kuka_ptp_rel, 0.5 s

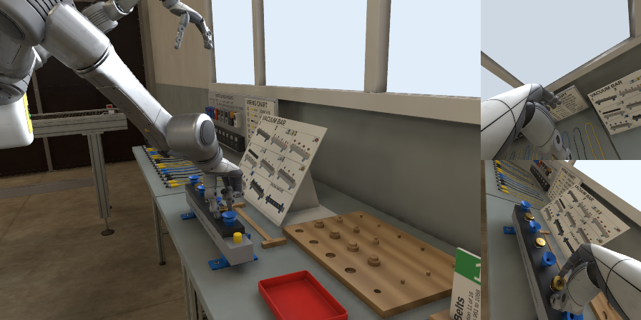R joints 65 105 -107 119 79 -8 5, 476 -529 93, 1 -1 -100, 89 45 1, 21, tips 14 25 134, 16 77 136, 7 47 80, -11 44 71. L joints 111 37 -67 70 -102 89 -124, 674 -29 505, 0 0 -100, -100 0 0, 104, tips 9 10 133, 25 -112 135, 6 -113 135, -11 -113 131. Torso joints 758. Camera 85 -1242 415, 51 82 -24, 84 -54 -5

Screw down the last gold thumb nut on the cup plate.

R: PTP_REL {A1 -0.23, A2 -1.47, A3 6.69, A4 -5.27, A5 37.49, A6 -8.98, A7 -42.11}
R: GRIP(21.0)
L: PTP_REL {A1 -0.01, A2 0.06, A3 0.01, A4 0.14, A5 0.00, A6 0.01, A7 0.08}
